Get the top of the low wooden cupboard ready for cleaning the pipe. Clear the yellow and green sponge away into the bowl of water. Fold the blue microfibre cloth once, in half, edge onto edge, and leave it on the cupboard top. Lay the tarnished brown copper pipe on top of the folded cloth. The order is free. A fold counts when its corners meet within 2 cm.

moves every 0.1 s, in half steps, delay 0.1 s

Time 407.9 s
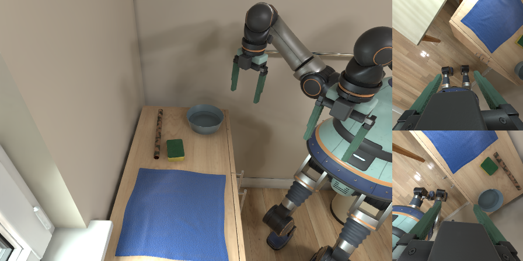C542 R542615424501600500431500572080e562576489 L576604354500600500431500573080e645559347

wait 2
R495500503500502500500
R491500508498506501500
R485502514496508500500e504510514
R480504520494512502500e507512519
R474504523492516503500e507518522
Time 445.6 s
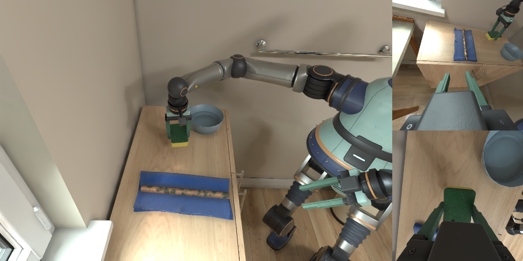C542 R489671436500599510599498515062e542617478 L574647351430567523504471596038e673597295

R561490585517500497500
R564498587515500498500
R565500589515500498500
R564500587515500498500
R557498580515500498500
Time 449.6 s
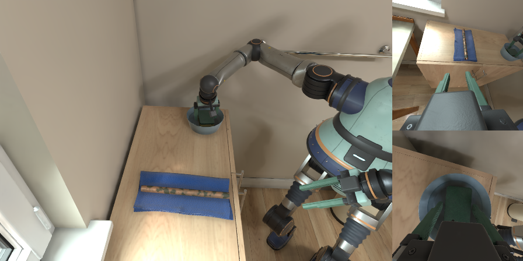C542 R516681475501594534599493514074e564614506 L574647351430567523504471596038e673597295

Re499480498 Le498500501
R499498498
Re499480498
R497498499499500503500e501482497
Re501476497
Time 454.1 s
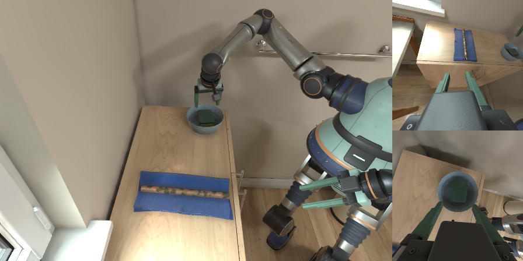C542 R515654463501594534599494514074e562581493 L574647351430567523504471596038e673597295

hold
hold
hold
hold
hold
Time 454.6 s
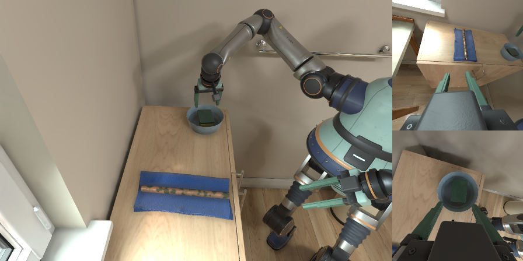C542 R515654463501594534599494514074e562581493 L574647351430567523504471596038e673597295

hold
hold
hold
hold
hold
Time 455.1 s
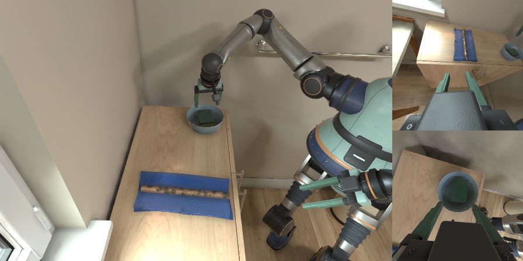C542 R515654463501594534599494514074e562581493 L574647351430567523504471596038e673597295

hold
hold
hold
hold
hold
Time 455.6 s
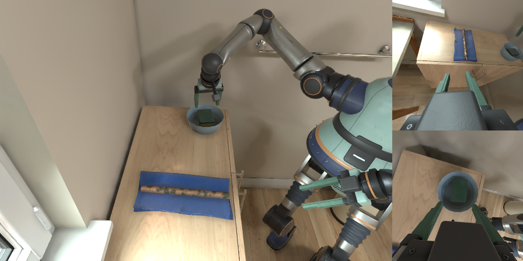C542 R515654463501594534599494514074e562581493 L574647351430567523504471596038e673597295

hold
hold
hold
hold
hold
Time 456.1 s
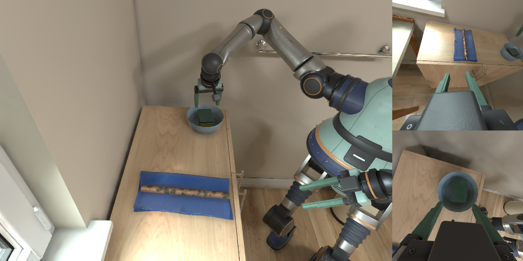C542 R515654463501594534599494514074e562581493 L574647351430567523504471596038e673597295

hold
hold
hold
hold
hold
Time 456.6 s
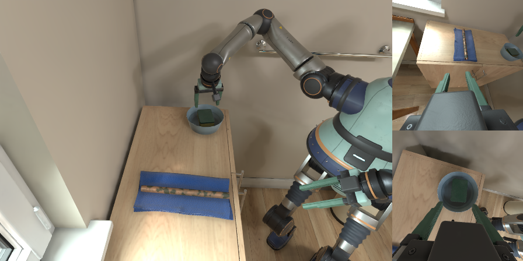C542 R515654463501594534599494514074e562581493 L574647351430567523504471596038e673597295

hold
hold
hold
hold
hold
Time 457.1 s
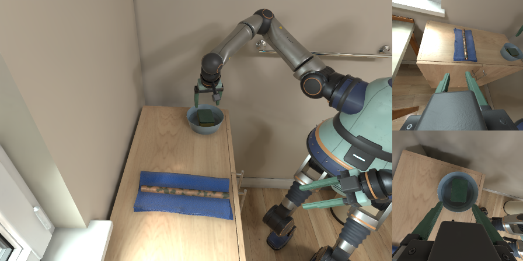C542 R515654463501594534599494514074e562581493 L574647351430567523504471596038e673597295

hold
hold
hold
hold
hold
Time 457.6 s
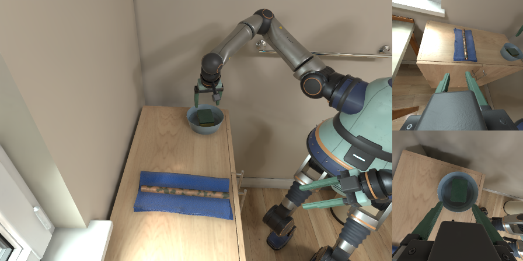C542 R515654463501594534599494514074e562581493 L574647351430567523504471596038e673597295

hold
hold
hold
hold
hold
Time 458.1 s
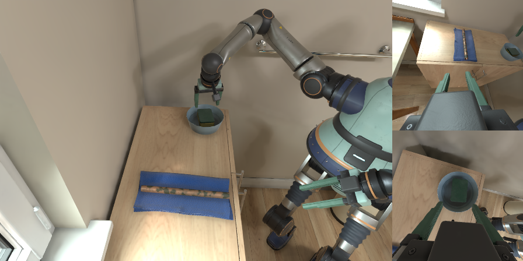C542 R515654463501594534599494514074e562581493 L574647351430567523504471596038e673597295

hold
hold
hold
hold
hold
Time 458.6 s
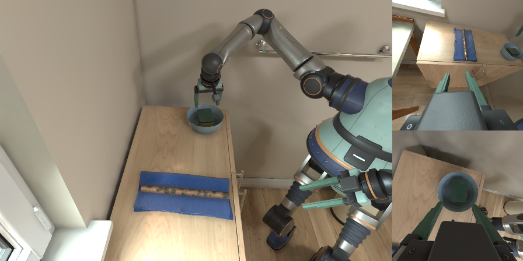C542 R515654463501594534599494514074e562581493 L574647351430567523504471596038e673597295

hold
hold
hold
hold
hold
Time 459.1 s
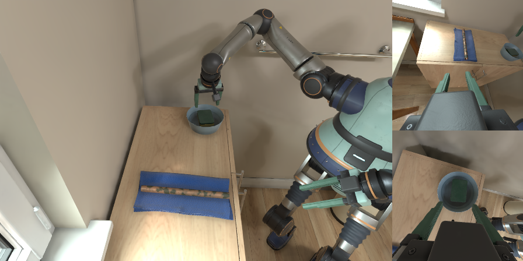C542 R515654463501594534599494514074e562581493 L574647351430567523504471596038e673597295

done
